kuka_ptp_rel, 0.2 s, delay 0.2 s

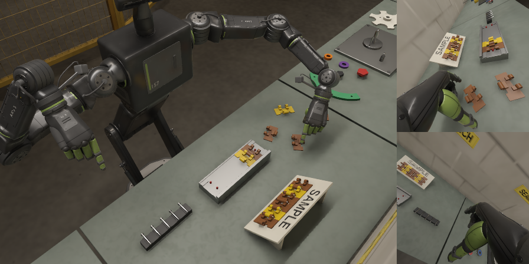R joints 35 83 26 121 96 -114 30, 296 -403 402, 0 0 -100, 100 0 0, 72, tips 15 -12 123, 15 106 124, 6 44 75, -10 40 66, -21 39 60. L joints 76 59 -91 70 126 -61 -62, 512 334 62, -12 -8 -99, -49 87 -1, 69, tips 15 11 123, 15 -104 124, 7 -44 74, -10 -40 66, -21 -39 60. Torso joints 462. Base. Camera 872 -555 1066, -49 45 -75, 70 72 -3

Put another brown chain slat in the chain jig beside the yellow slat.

R: PTP_REL {A1 0.01, A2 -0.03, A3 0.05, A4 0.02, A5 0.00, A6 -0.06, A7 0.01}
R: GRIP(71.8)
L: PTP_REL {A1 1.07, A2 0.97, A3 0.00, A4 1.38, A5 -0.87, A6 0.02, A7 2.34}
L: GRIP(68.8)
L: SET_thumb({thumb_x -0.1, thumb_y -1.2, thumb_z 0.5})
L: SET_index({index_x 0.0, index_y 1.2, index_z 0.3})
